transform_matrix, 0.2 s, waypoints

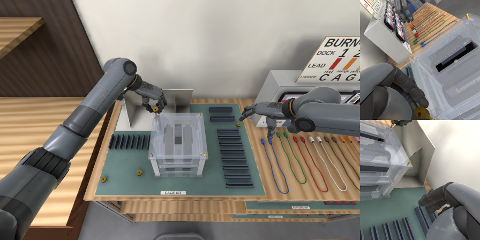R 498 -297 261, 0 0 -100, 77 64 0, 96, tips 17 -13 122, 29 106 123, 6 106 125, -18 107 121. L 600 99 247, 0 0 -100, -9 100 0, 16, tips 16 -29 124, 25 -61 125, 6 -63 125, -13 -56 121. Base. Head -1 52. Camera 126 -2 773, 62 -1 -78, -1 -100 0
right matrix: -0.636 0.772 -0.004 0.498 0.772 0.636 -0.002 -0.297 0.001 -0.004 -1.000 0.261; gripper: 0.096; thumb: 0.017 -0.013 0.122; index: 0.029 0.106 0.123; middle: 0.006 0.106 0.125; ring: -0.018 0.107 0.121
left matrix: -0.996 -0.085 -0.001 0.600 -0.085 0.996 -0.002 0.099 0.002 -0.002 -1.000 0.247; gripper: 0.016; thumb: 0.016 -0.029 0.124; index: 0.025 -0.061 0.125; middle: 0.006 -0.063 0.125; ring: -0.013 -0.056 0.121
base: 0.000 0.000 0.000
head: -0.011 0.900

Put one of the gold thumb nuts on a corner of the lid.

right matrix: -0.636 0.772 -0.003 0.498 0.772 0.636 -0.002 -0.296 0.000 -0.004 -1.000 0.262
left matrix: -0.996 -0.085 -0.001 0.600 -0.085 0.996 -0.002 0.099 0.001 -0.002 -1.000 0.247; gripper: 0.001; thumb: 0.019 -0.042 0.119; index: 0.024 -0.053 0.123; middle: 0.006 -0.059 0.124
